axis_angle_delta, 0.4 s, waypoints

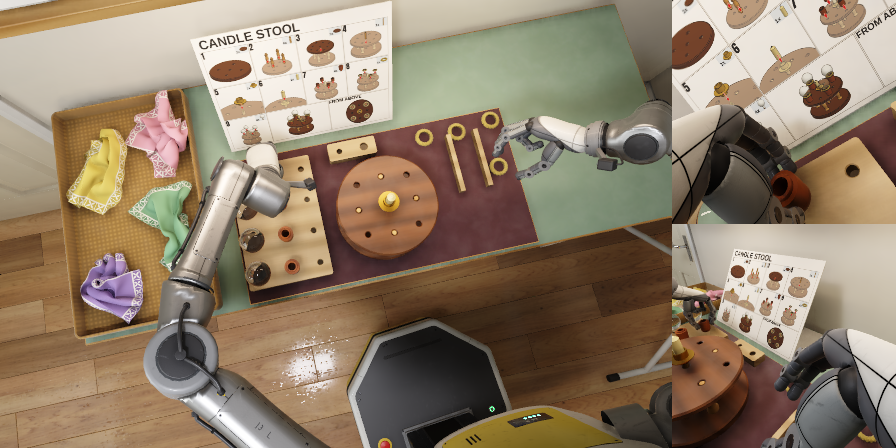R 590 -219 202, -20 54 -82, 94 34 0, 48, tips 13 19 134, 25 83 136, 6 83 135, -11 44 71. L 766 261 64, 0 0 -100, -100 0 0, 31, tips 14 -25 134, 26 -73 135, 7 -72 136, -11 -43 71. Base. Camera 423 217 1087, 17 -6 -98, -30 -95 0

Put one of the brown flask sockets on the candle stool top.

right position: 0.0 0.0 0.0; thumb: 0.0 0.0 0.0; index: 0.0 0.1 0.0; ring: 0.0 0.0 0.0
left position: 0.0 0.0 -0.1; gripper: 2.7; thumb: 0.0 0.0 0.0; index: 0.0 0.9 0.0; middle: 0.0 0.1 -0.1; ring: 0.0 0.0 0.0
base: 0.0 0.0 0.0
